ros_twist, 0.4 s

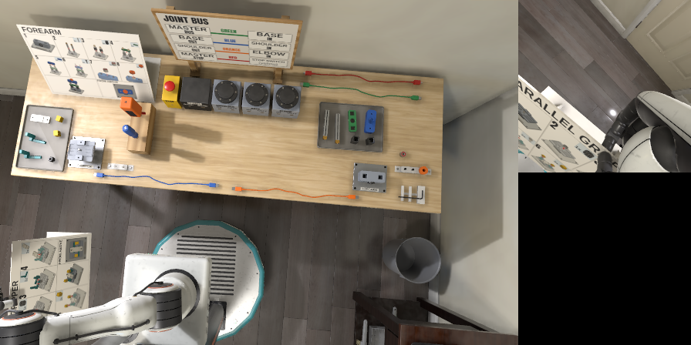R 6 569 893, 12 -58 -81, -4 81 -58, 0, tips 25 58 154, 26 77 157, 9 64 89, -14 61 79, -31 60 72. Base. Camera 319 -272 2205, 14 1 -99, 5 -100 0

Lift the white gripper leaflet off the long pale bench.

twist: {linear: {x: -0.001, y: 0.002, z: -0.276}, angular: {x: -0.03, y: -0.01, z: 0.03}}
gripper: {position: 0.000}
thumb: {thumb_x: 0.000, thumb_y: 0.000, thumb_z: 0.000}
index: {index_x: 0.000, index_y: 0.000, index_z: 0.000}
middle: {middle_x: 0.000, middle_y: 0.000, middle_z: 0.000}
ring: {ring_x: 0.000, ring_y: 0.000, ring_z: 0.000}
little: {little_x: 0.000, little_y: 0.000, little_z: 0.000}
cmd_vel: {linear: {x: 0.000, y: 0.000}, angular: {z: 0.000}}
